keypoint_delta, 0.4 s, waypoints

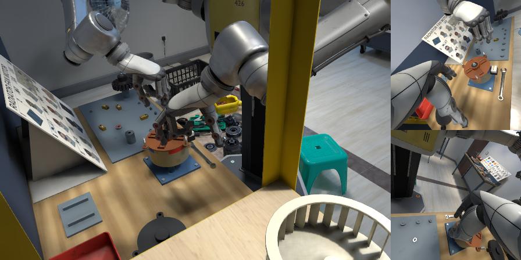R -147 416 761, 2 100 0, 99 -2 -12, 16, tips 15 28 134, 16 74 135, 7 47 80, -11 44 71. L -41 400 553, 0 100 0, 98 0 -20, 104, tips 9 10 133, 26 -112 135, 7 -112 135, -11 -43 71. Base. Camera 553, -5 56 82, 100 8 0

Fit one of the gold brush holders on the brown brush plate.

R460513573505499513487500487t499500500i500500500m500500500r500500500 L500500500496500501504500499t500500501i500500500m500499500r500500500
